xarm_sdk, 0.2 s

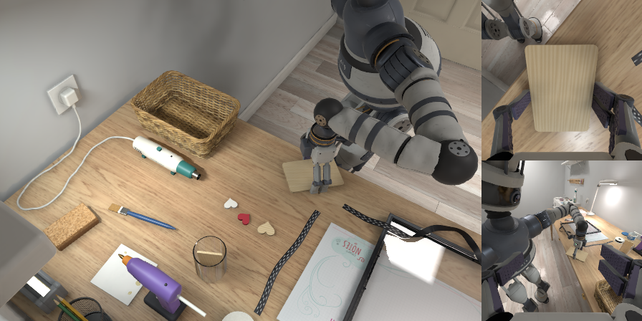R 336 -55 361, -46 82 -34, 87 49 1, 120. L 271 306 9, 0 0 -100, 2 100 0, 99. Camera 612 880 858, -15 -60 -78, -98 21 2
right.set_servo_cartesian([335.8, -55.1, 361.1, 178.6, -70.2, 120.8])
right.set_gripper_position(850)
left.set_servo_cartesian([270.7, 306.1, 9.4, 180.0, -0.2, 178.9])
left.set_gripper_position(703)

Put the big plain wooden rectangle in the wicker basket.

right.set_servo_cartesian([335.9, -55.1, 361.0, 178.5, -70.1, 120.8])
left.set_servo_cartesian([270.7, 306.2, 9.3, 179.9, -0.2, 178.9])
left.set_gripper_position(633)
